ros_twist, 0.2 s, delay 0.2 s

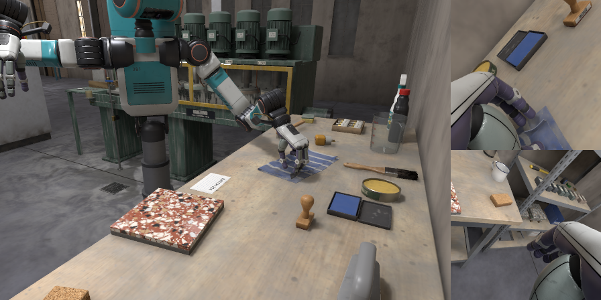R 379 -330 299, 0 0 -100, 100 0 0, 93, tips 15 -10 122, 21 103 119, 4 105 123, -13 105 119, -28 101 98. L 465 410 38, 0 0 -100, -88 -47 0, 28, tips 15 -26 122, 24 -69 122, 6 -69 123, -8 -31 78, -18 -32 70. Camera 1238 -27 411, -90 25 -34, 27 96 0

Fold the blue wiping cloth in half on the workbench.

right_twist: {linear: {x: 0.000, y: 0.000, z: 0.000}, angular: {x: 0.00, y: 0.00, z: 0.00}}
right_gripper: {position: 0.093}
right_thumb: {thumb_x: 0.000, thumb_y: 0.000, thumb_z: 0.000}
right_index: {index_x: 0.000, index_y: 0.000, index_z: 0.000}
right_middle: {middle_x: 0.000, middle_y: 0.000, middle_z: 0.000}
right_ring: {ring_x: 0.000, ring_y: 0.000, ring_z: 0.000}
right_little: {little_x: 0.000, little_y: 0.000, little_z: 0.000}
left_twist: {linear: {x: -0.102, y: -0.047, z: 0.030}, angular: {x: 0.00, y: 0.00, z: 0.00}}
left_gripper: {position: 0.016}
left_thumb: {thumb_x: 0.001, thumb_y: -0.009, thumb_z: 0.000}
left_index: {index_x: 0.000, index_y: 0.008, index_z: 0.000}
left_middle: {middle_x: 0.000, middle_y: 0.010, middle_z: 0.000}
left_ring: {ring_x: 0.000, ring_y: 0.000, ring_z: 0.000}
left_little: {little_x: 0.000, little_y: 0.000, little_z: 0.000}
